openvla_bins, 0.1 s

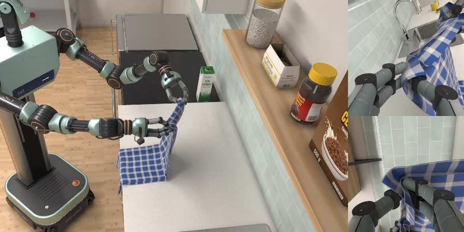R -21 45 1375, 98 0 18, -13 73 67, 0, tips 0 -7 146, 12 4 148, -12 5 147. L 37 -64 1490, 44 83 -33, -87 49 5, 0, tips 0 6 146, 12 -6 147, -12 -5 148. Camera 2194, 9 -73 -68

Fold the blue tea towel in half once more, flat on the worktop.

128 129 129 128 128 128 0 128 128 128 128 128 128 128 128 128 128 129 129 128 128 128 1 128 128 128 128 128 128 128 128 128
